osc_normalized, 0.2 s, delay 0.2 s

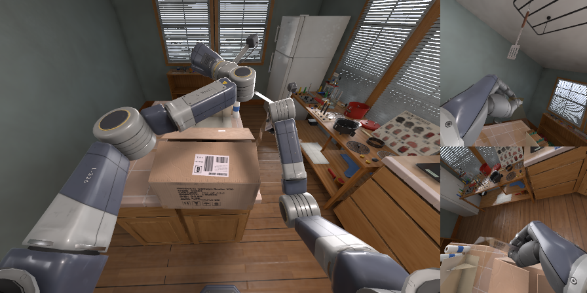R 707 -233 1308, 82 28 -50, 0 -87 -48, 0, tips 13 37 124, 21 45 123, 2 48 124, -14 49 122, -28 50 109. L 722 57 1566, 97 13 -22, -1 -84 -54, 0, tips 22 -46 122, 17 -54 124, 7 -45 62, -10 -44 56, -22 -42 51. Base. Head 0 41. Camera 120 0 1672, 75 0 -66, 0 -100 0

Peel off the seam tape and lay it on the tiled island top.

[0.000, -0.003, 0.000, 0.000, 0.000, 0.000, 1.00, 0.000, 0.000, 0.000, 0.000, 0.000, 0.000, 0.003, -0.006, -0.006, -0.002, 0.008, 0.003, 0.000, 0.000, 0.000, 0.000, -0.002, 0.000, 0.000, 0.000, 0.000, 1.00, 0.000, 0.000, 0.000, 0.000, 0.000, 0.000, 0.000, 0.000, 0.000, 0.000, 0.000, 0.000, 0.000, 0.000, 0.000, 0.000, 0.000, 0.000, 0.000, 0.000]
